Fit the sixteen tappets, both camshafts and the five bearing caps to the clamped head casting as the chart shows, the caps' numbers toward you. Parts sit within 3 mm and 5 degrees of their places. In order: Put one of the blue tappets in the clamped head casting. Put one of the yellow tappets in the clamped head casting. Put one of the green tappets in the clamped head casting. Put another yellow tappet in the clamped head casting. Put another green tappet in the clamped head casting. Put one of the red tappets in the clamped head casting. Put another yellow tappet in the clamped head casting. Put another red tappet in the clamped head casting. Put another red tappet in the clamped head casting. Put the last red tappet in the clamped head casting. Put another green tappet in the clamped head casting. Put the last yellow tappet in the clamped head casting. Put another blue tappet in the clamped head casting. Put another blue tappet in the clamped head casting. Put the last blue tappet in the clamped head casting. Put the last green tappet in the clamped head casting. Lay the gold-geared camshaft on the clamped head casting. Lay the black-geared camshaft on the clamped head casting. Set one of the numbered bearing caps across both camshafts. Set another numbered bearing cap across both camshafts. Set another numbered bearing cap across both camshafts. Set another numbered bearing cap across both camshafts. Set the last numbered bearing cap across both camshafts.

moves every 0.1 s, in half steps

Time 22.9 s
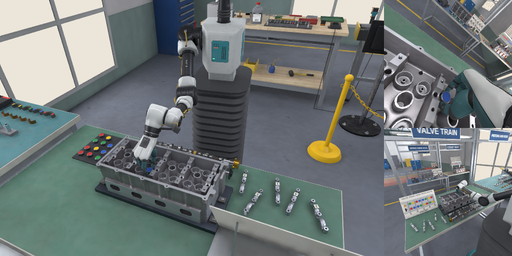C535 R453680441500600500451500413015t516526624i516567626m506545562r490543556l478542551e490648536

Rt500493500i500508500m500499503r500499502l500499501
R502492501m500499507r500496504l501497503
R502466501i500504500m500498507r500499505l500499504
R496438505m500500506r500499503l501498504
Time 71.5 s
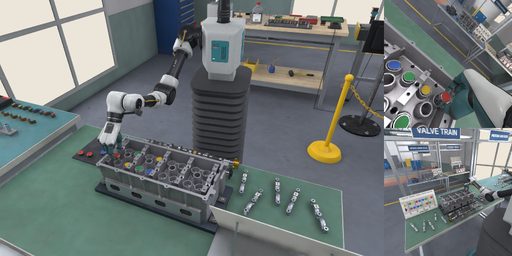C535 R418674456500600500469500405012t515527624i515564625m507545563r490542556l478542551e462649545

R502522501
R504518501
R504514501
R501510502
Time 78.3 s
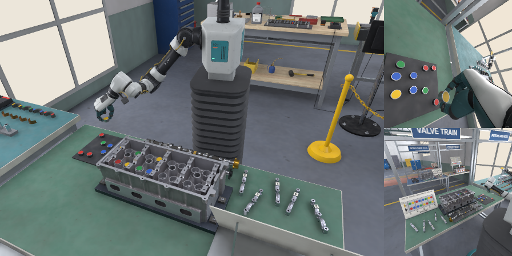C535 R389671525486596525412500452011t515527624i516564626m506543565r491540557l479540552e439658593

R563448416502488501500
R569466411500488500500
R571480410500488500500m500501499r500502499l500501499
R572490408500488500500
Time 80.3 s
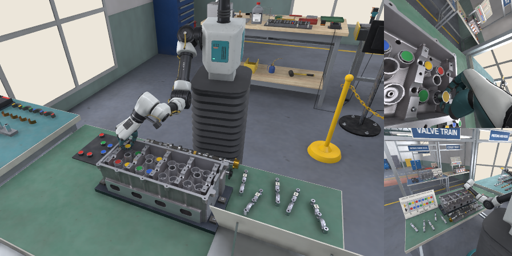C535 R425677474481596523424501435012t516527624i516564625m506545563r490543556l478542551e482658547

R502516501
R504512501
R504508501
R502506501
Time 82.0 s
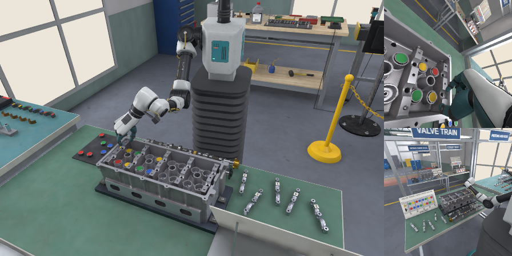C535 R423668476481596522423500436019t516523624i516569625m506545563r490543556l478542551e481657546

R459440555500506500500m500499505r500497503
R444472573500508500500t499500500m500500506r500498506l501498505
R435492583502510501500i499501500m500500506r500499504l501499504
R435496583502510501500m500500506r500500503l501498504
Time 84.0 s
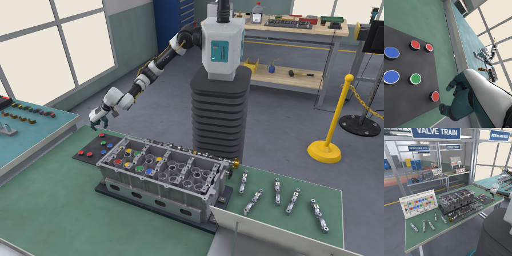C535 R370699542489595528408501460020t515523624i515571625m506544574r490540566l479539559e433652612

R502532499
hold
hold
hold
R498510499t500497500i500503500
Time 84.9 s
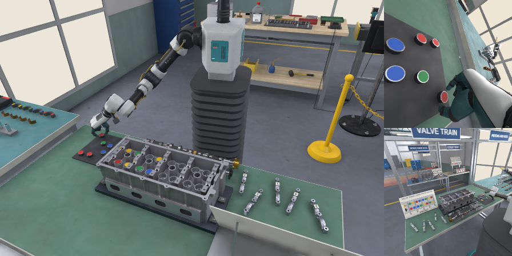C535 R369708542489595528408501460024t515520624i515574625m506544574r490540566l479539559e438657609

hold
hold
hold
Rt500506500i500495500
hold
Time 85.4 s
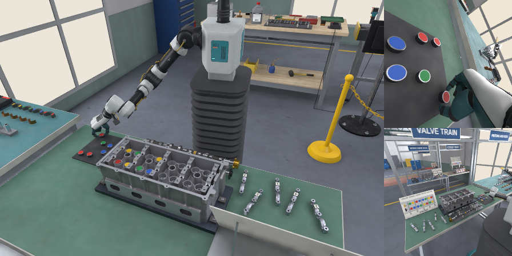C535 R369709542488595527408500460020t515523624i515572626m506544574r490540566l479539559e438658609

Ri500494500
Rt500504500i500494500
Rt500504500i500494500
Rt500504500i500497500
Rt500506499i501492498m500500499r500500499
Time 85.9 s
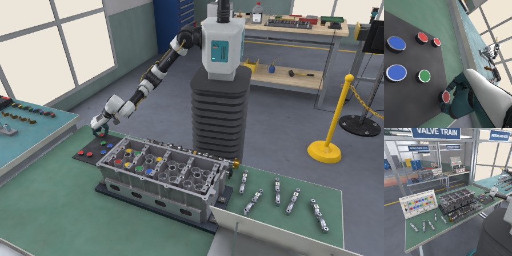C535 R369708542488595527408500460013t515527625i515567626m506544574r490540566l479539559e438657609

Rt501513496i502485495m500500497r500500497l500500498
Rt502519494i503479493l501500497
R502492501t502520494i503481494m500500497r500500497
R502468501t502521494i503481494m500500497r500500497l501501497
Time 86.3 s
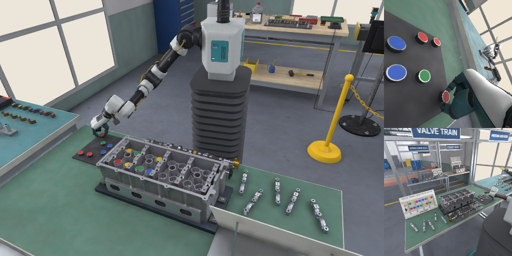C535 R369708542489595527408500460012t515528624i515564625m507544571r490540563l479539557e438657609

R502438501m500500497r500500497
R502410499m500500497r500500497l500500498
R505394497m500500497r500500497l500500498
R508388494
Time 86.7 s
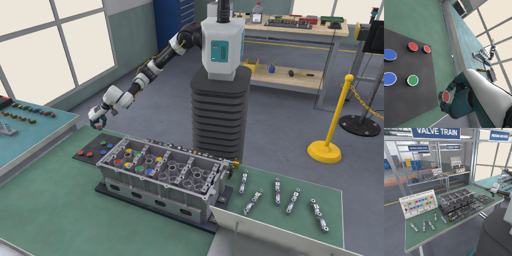C535 R370693542488595527408500460011t515528624i515565625m507544567r490540559l479540554e430648613

R511384491i504480493m500500497r500501498l500501498
R517386484
R526394474i503480493m500500497r499501498
R539420459
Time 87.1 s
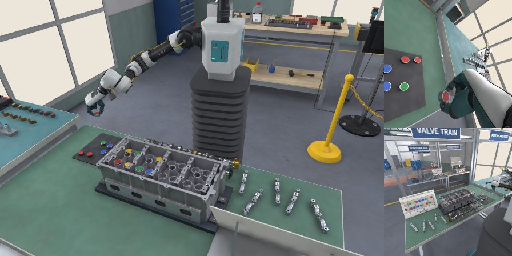C535 R373670539488595527408500460011t515528624i516565625m507544564r490541557l479541552e421635613

R551448446m500501499r500501499l500501499
R557472437
R560488436
R544496454r499502499
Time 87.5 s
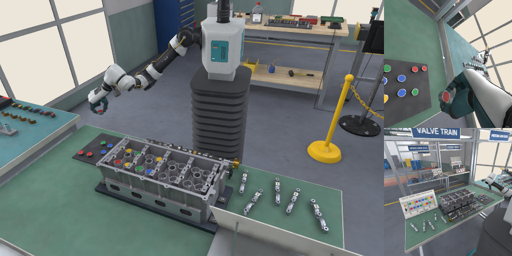C535 R383663527489596527408500460012t515528624i515565625m507545563r490542556l478542551e434653591

R523498479
R504496499
hold
hold
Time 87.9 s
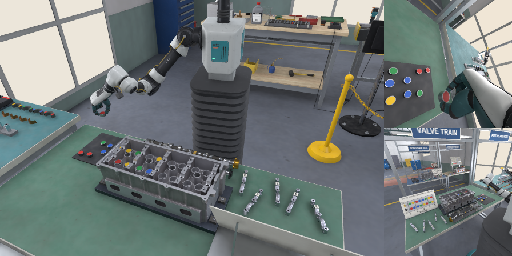C535 R386663524489595527408500460012t515528624i515565625m507545563r490543556l478542551e437656586

B500501503
B501505514
B502512531
B503517545
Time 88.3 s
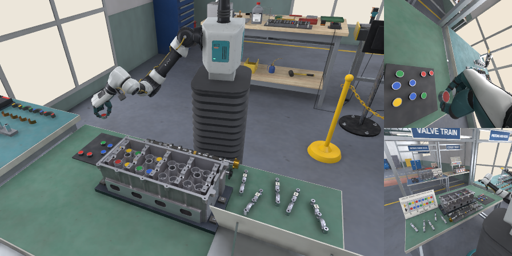C535 R391663517488596527410501456012t515528624i515565625m507545563r490543556l478542551e440656580

B503518546
B503514536
B502507518
hold
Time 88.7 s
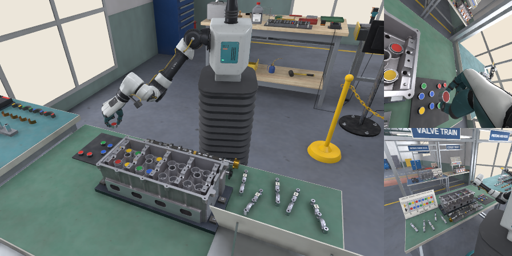C535 R407663498484595526415500447012t515528624i515565625m507545563r490543556l478542551e447656568

hold
hold
hold
hold
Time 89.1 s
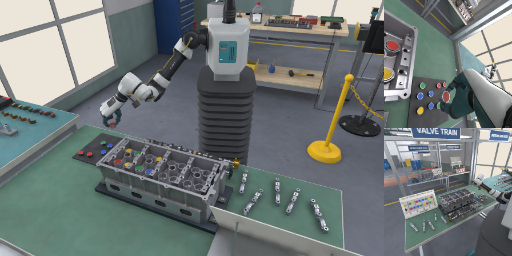C535 R405663499485595525415501447012t515528624i515565625m507545563r490543556l478542551e447656568

hold
hold
hold
R526496482500498500500
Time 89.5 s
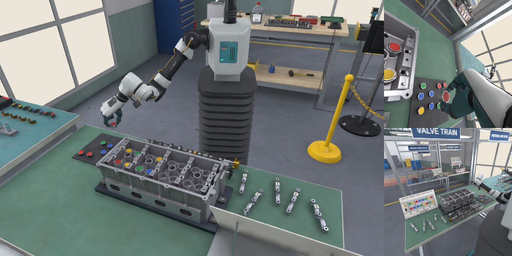C535 R405663499485595525415500447012t515528624i515565625m507545563r490543556l478542551e447656568

R553496461
R579496441500494500500
R588496433499490502500
R593496431499490502500
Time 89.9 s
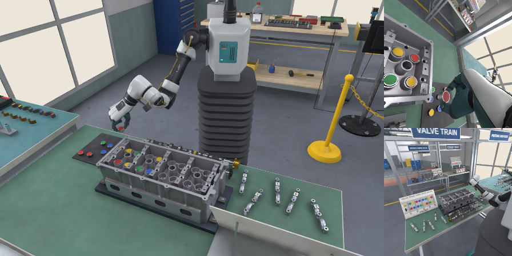C535 R419663488483596525417500444012t515528624i515565625m507545563r490543556l478542551e464661553

R592496433500490500500
R593498431500490500500
R590502432500490500500
R590512432498490499500
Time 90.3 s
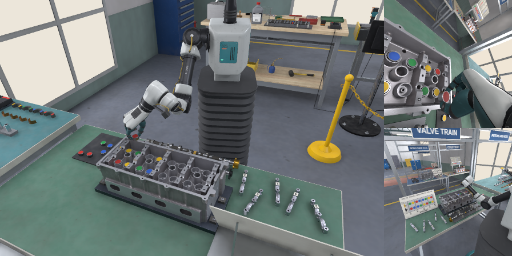C535 R437663473482595524422500438012t515528624i515565625m507545563r490543556l478542551e485660540

R584522439
R557536460500496500500
R530546482500498500500
R509532496
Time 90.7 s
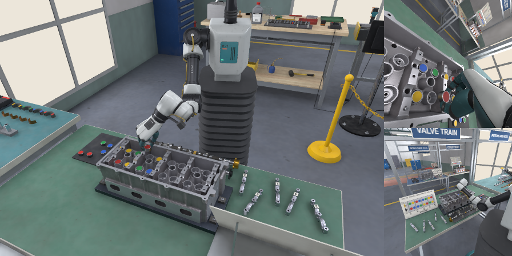C535 R449671463481595523424500435012t515528624i515565625m507545563r490543556l478542551e496659537

R504512501
hold
hold
hold
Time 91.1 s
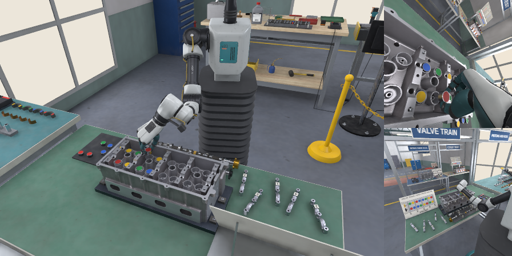C535 R450673463481596523424500435012t515528624i515565625m507545563r490543556l478542551e497660537

R501506504
R500516506
R500520506
R501518502
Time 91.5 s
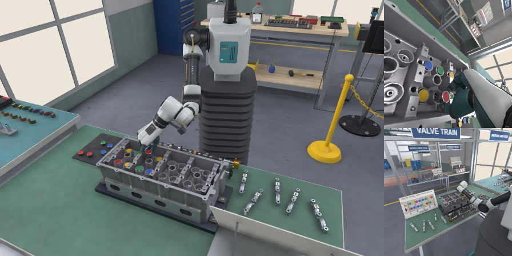C535 R449677464481596523424500435012t515528624i515565625m507545563r490543556l478542551e497661539

R502516501
R502512501
R501508502
R501506502
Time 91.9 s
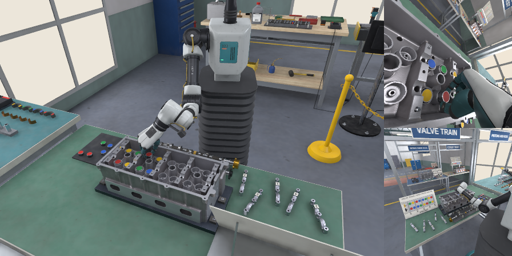C535 R449680464481596523424500435012t515528624i515565625m507545563r490543556l478542551e497662540

hold
hold
hold
Rt501511497i502490497
Rt500499500i500499500
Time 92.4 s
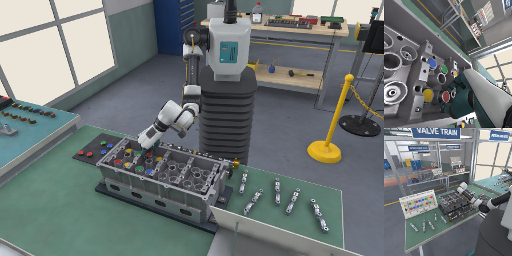C535 R449680464481596523424500435012t515528624i515565625m507545563r490543556l478542551e497662540

Rt500498500i500502500
Rt500496500i500504500
Rt500497500i500504500
R504492501m500499502r500499502l500499501
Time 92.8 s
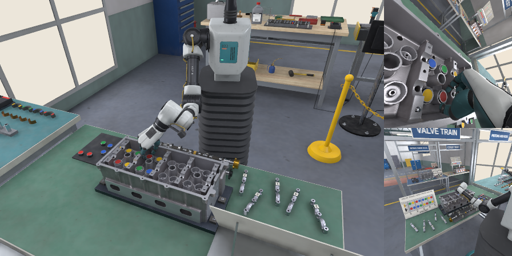C535 R449680464481596523424500435018t515524624i515569626m507545563r490543556l478542551e497662540

R502468501m500499505r500498504l500498504
R497440503m500499507r500499504l500499503
R474424509498500499500m500500506
R447422518497502497500m500500502r500500502l501498503
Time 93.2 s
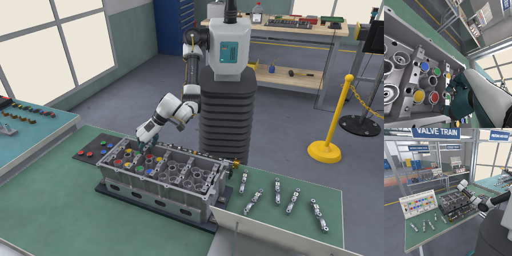C535 R447671464481596522424500435019t515523625i515570626m507544570r490542560l478540554e495660537

R419442523491502493500m499500502r500500502l501498503
R402468524488504490500m499500502r500500502l501499503
R393486524487504488500r500500502
R392492523485504487500m500500502r500500502l501500502
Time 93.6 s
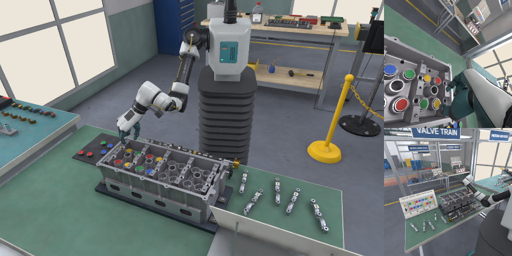C535 R428663469488598515422500437019t515523625i515570626m506544572r490541563l479539558e475657540

R393494526483504487500m500500502r500500502
R392494528482504489500r500500502
R393494532482504489500l500501501
R396496535483506487500r500499501
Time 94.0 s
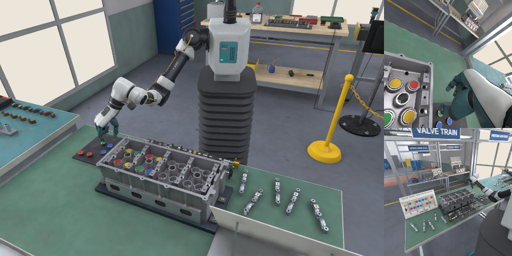C535 R405663474497600504421500439019t515523625i515570626m506543574r490541565l479539559e451652553

R399498542483506487500
R401500549484504489500r500499501
R404504558482504489500
R407510565482504489500
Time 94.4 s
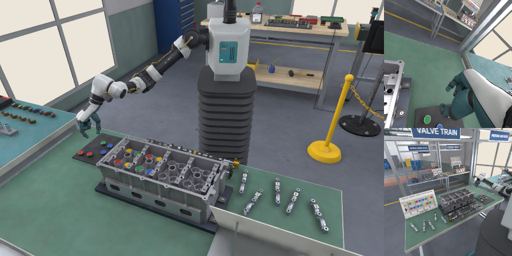C535 R384664483506600492418500442019t515523625i515570626m506543574r490540566l479539560e432641572

R414518569482504489500
R418528568482504489500
R423542565482506489500
R429554561482506489500
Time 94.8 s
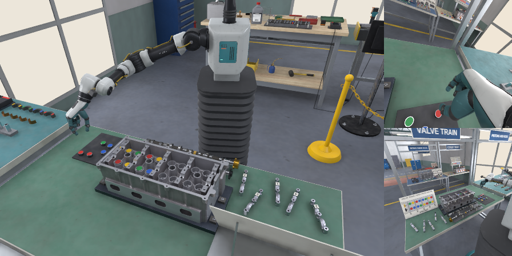C535 R367670496514597480417500445019t515523625i515570626m506543574r490540566l479539560e421623591

R437570553484504489500
R447582541486504492500
R463594527489504495500
R479598517492502498500
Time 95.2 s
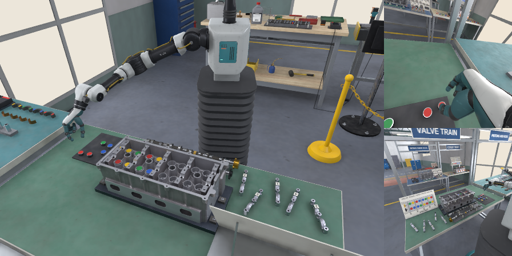C535 R355687505519593470415500447019t515523625i515570626m506543574r490540566l479539560e424629590

R494586507
R502564501
R506534500
hold
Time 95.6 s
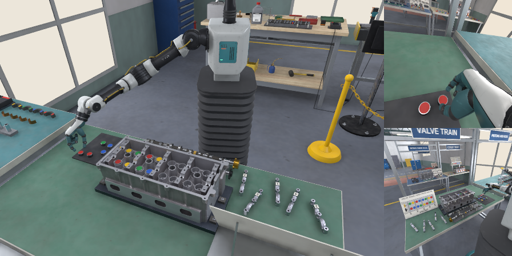C535 R353702506520593468415500447019t515523625i515570626m506543574r490540566l479539560e429638581

R504496501
hold
hold
hold
hold
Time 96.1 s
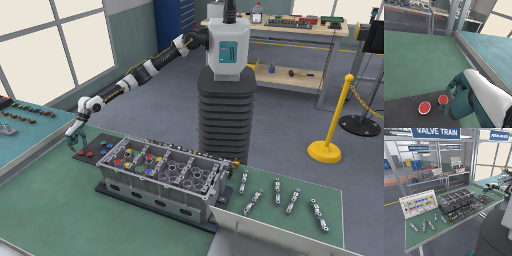C535 R353702506520593468415500447019t515523625i515570626m506543574r490540566l479539560e429638580

hold
R508494502
hold
hold
hold
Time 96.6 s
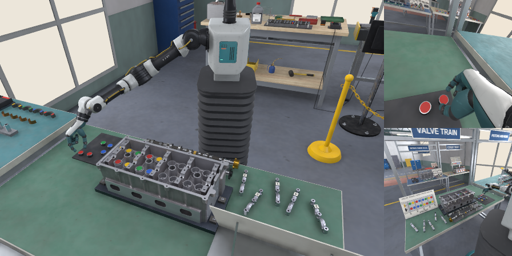C535 R354702506520593468415500447019t515523625i515570626m506543574r490540566l479539560e429638581

R504508501t500497500i500503500
R502520499
R503528497
R505522497
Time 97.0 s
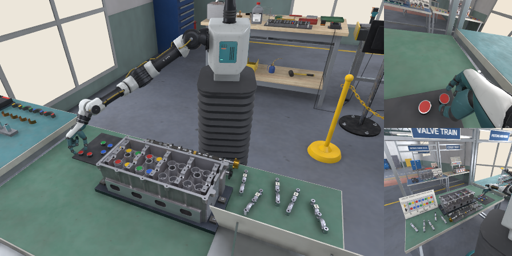C535 R353706505520593468415500447023t515520625i515573626m506544574r490540566l479539560e431639575

R506512500
hold
R505494504
hold
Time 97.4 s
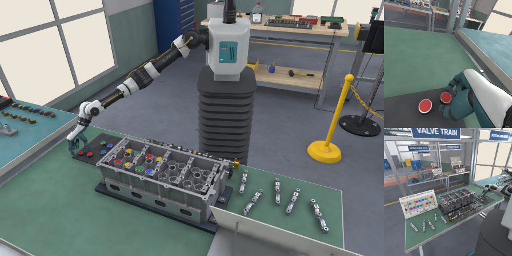C535 R353709505520593468415500447023t515520625i515573626m506544574r490540566l479539560e431639573

hold
hold
Rt501506500i500494500
hold
Rt500506500i500494500
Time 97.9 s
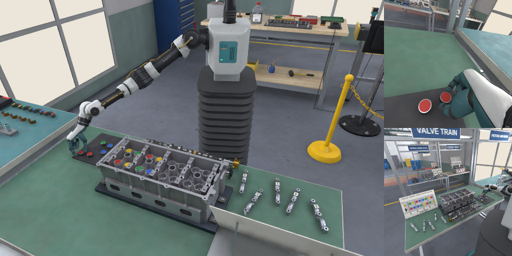C535 R353709505520593468415500447016t515525625i515568626m506544574r490540566l479539560e431639573

Rt500505500i500494500
Rt500505500i500494500
Rt500503499i500495499
Rt500510497i501489496m500500498r500500498l500500498
R506490502t501518494i502482493m500500497r500500497
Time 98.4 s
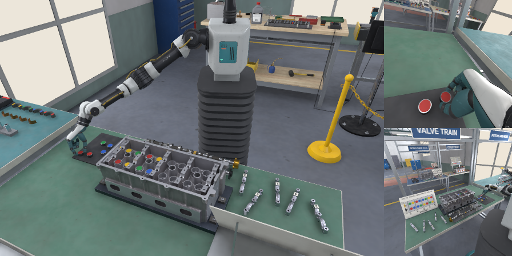C535 R353709505520593468415500447013t515527625i515565626m506544573r490540566l479539559e431639573

R505464504t502521493i503481493m500500497r500500497l501500497
R505432504i503481494m500500497r500500497
R513404499m500500497r500500497l501501497
R525390493500496500500t502520494m500500497r500500497
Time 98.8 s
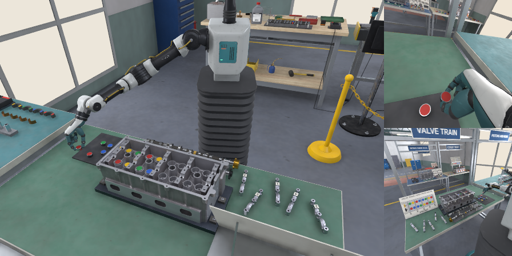C535 R354697505519593468415500447011t515528624i515565625m506544569r490540562l479540556e428636583

R541390480500492500500m500500497r500500497l500500498
R555400468501488498500m500500497r500501497l500500498
R567414455501482498500
R574426446499480498500m500500497r500501498l500501498
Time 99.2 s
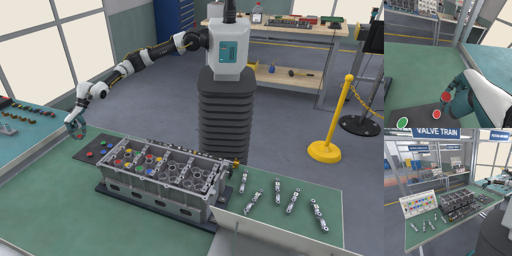C535 R364677498522593471420500440011t515528624i515565625m506544566r490541558l479540553e421623592

R578440439498480499500
R582450432500478500500
R585460427500478500500m500501499r500501499l500501499
R586466423500478500500
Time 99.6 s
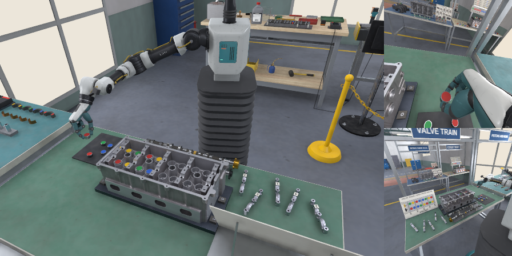C535 R380667484526593474430500429011t515528624i515565625m506544563r490541557l478541552e423628586

R586474425500478500500
R588478425500478500500r499501499
R591484428498478499500
R593488431498478499500
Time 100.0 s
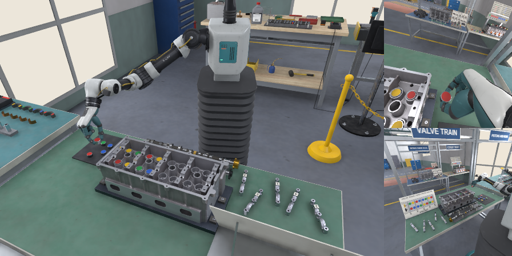C535 R398663468530593478442500419012t515528624i515565625m506545563r490543556l478542551e433640569

R595490438500480500500
R598492441500480500500
R603494446500480500500
R605496451500478500500
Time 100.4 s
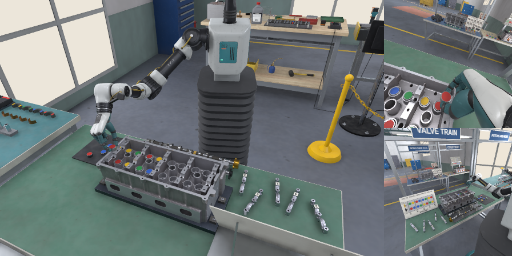C535 R418663455533593483454500411012t515528624i515565625m506545563r490543556l478542551e445646554

R610496458500478500500
R610494465500480500500
R612496472500480500500
R613494476498478499500
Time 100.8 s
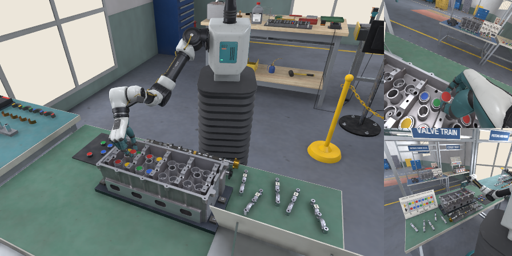C535 R441663447535593489468500405012t515528624i515565625m506545563r490543556l478542551e458651544

R613496482500478500500
R615496485500478500500
R616496487500480500500
R615496489500480500500
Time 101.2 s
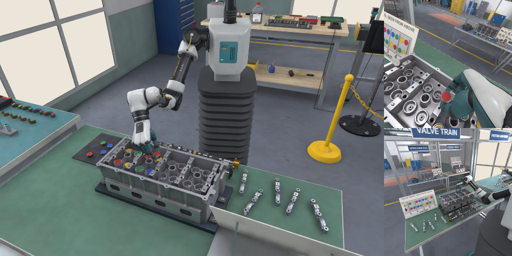C535 R464663443537593494483500401012t515528624i515565625m506545563r490543556l478542551e473654538

R615496491500478500500
R617496490500480500500
R617498490500482500500
R616500487500486500500
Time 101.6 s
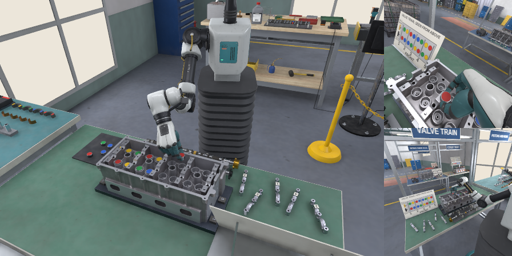C535 R488663441537593499498500400012t515528624i515565625m506545563r490543556l478542551e491655533

R611510484500490500500
R603522481
R568538486
R535546493
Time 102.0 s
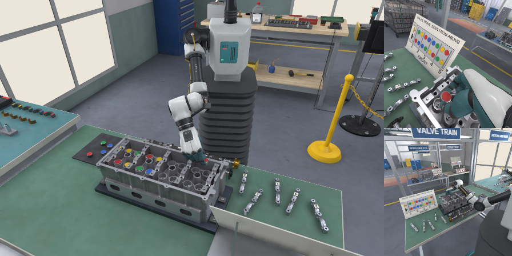C535 R508668437537593501502500400012t515528624i515565625m506545563r490543556l478542551e506654532

R511532499
R504510501
hold
hold
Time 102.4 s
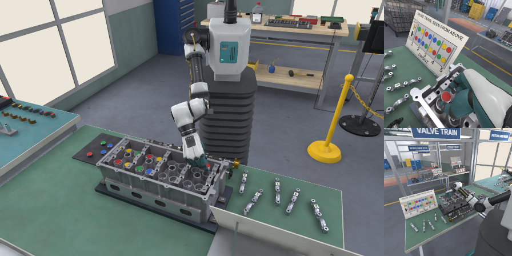C535 R509672437537593501502500400012t515528624i515565625m506545563r490543556l478542551e508655533

hold
R501496502t501519494i504480493
R499498502
R497498503
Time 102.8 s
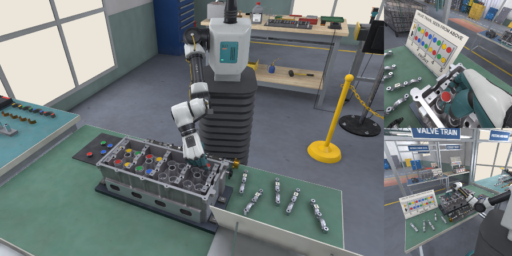C535 R509673437537593501502500400012t514528624i517565625m506545563r490543556l478542551e507655533

hold
hold
hold
R505506505
R506516508
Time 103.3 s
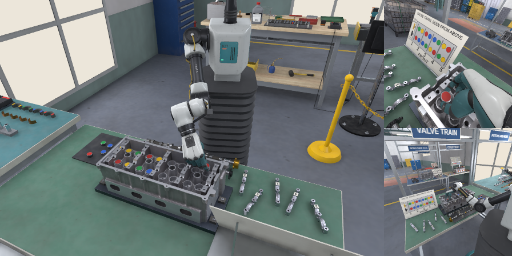C535 R509673437537593501502500400012t514528624i517565626m506545563r490543556l478542551e507656533

R507522506
R503522503t503519494
R501520502
R501514502
